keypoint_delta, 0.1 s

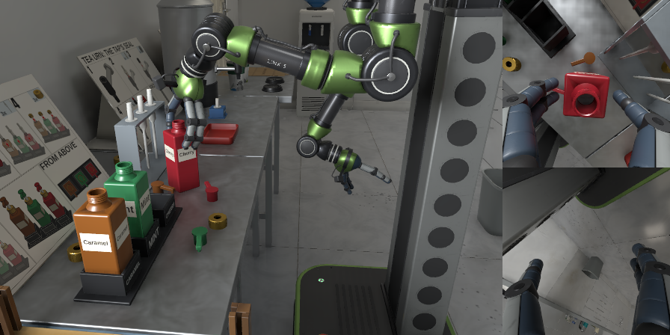R 372 612 1225, 66 75 7, -63 50 60, 126, tips 0 -75 146, 12 74 147, -12 74 147. L -165 313 880, -21 97 -16, -60 0 80, 80, tips 0 49 145, 12 -48 146, -12 -48 147. Base. Camera 1217, -1 41 91, 100 2 0

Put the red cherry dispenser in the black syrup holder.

R500500500i500500500m500500500 L500503499497500504502500497t500501500i500500500m500499500 B500500500
